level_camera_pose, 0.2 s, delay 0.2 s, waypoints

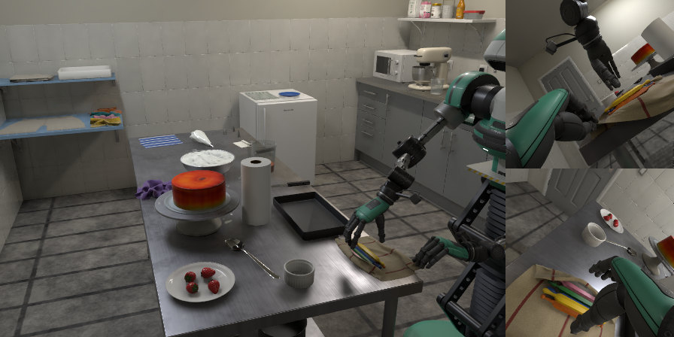R 347 685 1217, -3 100 -1, -95 -3 -32, 92, tips 15 -7 125, 21 100 126, 4 100 125, -13 101 122, -28 100 104. L 492 725 1164, -81 58 -11, 57 82 8, 0, tips 14 -45 124, 21 -51 126, 3 -50 126, -12 -47 122, -28 -49 109. Base. Camera 1594, 0 34 94, 100 1 0
R587671554497600499405497468092t500500500i500500500m500500500r500500500l500500500 L623681541419558489557582508000t500500500i500500500m500500500r500500500l500500500 B500500500

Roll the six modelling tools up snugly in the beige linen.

R586672553498600499405498469092t500501500i500499500l500500501 L623681541419558489557582508001t506467482i498521490m502511494l501499501
